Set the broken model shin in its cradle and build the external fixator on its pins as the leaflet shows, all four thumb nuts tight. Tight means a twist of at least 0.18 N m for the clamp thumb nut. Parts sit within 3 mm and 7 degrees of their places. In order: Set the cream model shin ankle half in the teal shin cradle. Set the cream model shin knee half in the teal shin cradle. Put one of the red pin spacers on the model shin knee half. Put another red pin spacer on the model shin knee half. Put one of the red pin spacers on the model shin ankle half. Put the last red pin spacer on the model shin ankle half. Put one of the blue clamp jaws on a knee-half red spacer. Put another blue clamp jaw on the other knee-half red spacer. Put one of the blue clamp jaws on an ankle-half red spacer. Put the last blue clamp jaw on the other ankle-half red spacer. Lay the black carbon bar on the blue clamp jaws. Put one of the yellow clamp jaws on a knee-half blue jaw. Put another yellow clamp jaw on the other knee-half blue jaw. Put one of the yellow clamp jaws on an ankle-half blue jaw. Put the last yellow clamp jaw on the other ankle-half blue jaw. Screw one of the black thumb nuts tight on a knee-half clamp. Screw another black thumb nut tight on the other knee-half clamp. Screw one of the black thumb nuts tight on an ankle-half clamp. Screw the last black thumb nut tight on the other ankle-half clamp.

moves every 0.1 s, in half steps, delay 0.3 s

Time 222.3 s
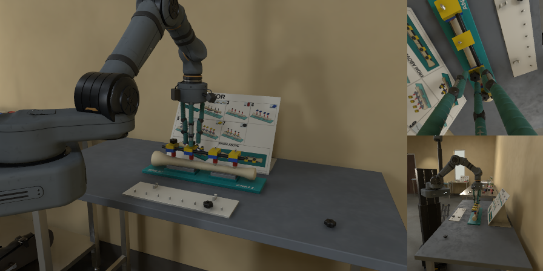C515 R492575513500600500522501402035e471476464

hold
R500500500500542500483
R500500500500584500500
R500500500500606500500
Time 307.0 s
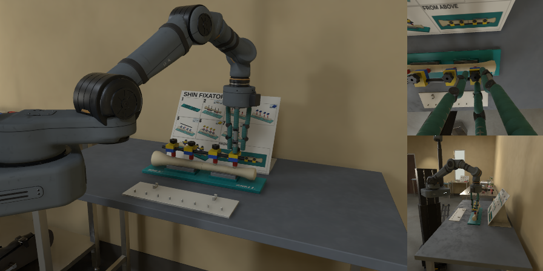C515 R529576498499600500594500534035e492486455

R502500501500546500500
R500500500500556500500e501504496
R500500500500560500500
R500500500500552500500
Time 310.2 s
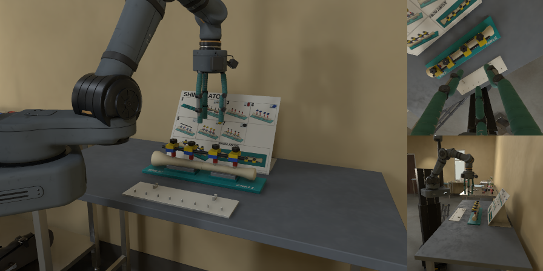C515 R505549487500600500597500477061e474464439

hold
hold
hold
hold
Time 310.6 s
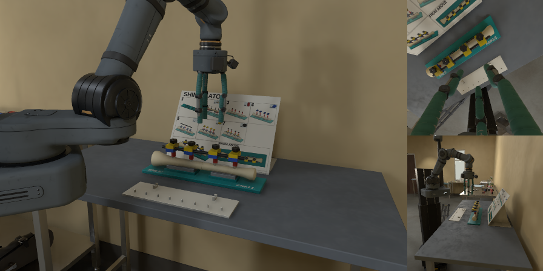C515 R505549487500600500597500477061e474464439

hold
hold
hold
hold
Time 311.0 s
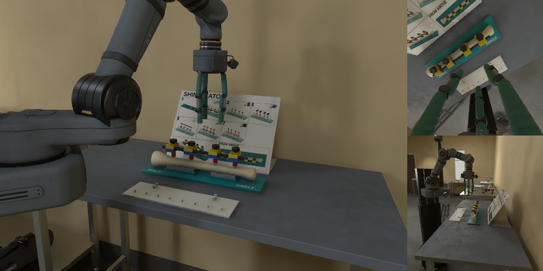C515 R505549487500600500597500477061e474464439

done
